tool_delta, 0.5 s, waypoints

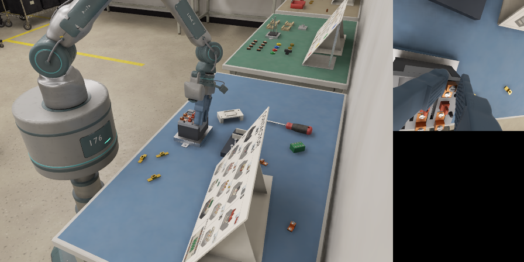R -3 634 974, -16 93 -35, -40 -38 -84, 16. Base. Camera 732, -1 57 82, 100 2 0

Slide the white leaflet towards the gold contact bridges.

R505516479500500500501 B500500500
